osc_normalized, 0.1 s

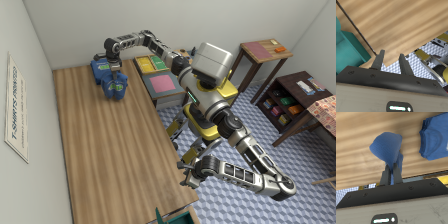R 374 -393 211, 0 0 -100, -11 -99 0, 8. L 304 296 174, 16 -20 -97, -77 -64 0, 40. Base. Camera 626 462 1028, -40 -48 -78, -86 48 15

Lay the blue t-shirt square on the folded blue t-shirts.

[-0.001, -0.017, 0.000, 0.001, -0.003, 0.014, 0.90, 0.000, 0.000, 0.000, 0.000, 0.000, 0.000, 0.27, 0.000, 0.000, 0.000]
